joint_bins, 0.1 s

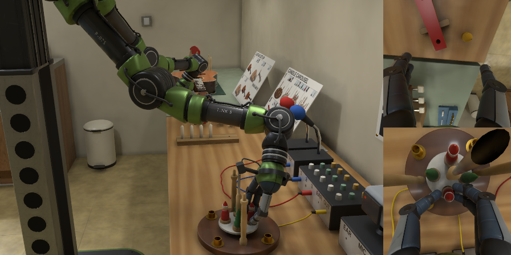R joints 22 36 48 -40 -86 -114, 553 -494 62, -32 7 -95, 2 100 7, 21, tips 0 -19 145, 12 18 146, -12 19 146. L joints 41 32 54 -28 -115 -46, 442 593 51, 0 0 -100, -100 0 0, 126, tips 0 75 145, 12 -74 147, -12 -74 147. Torso joints 676. Base. Camera 355 -1336 576, 6 95 -31, 100 -7 -2

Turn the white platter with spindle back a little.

128 128 130 128 127 127 46 128 128 128 128 128 128 128 128 128 128 127 130 128 128 126 255 128 126 128 128 130 128 128 130 128 128 128 128 128
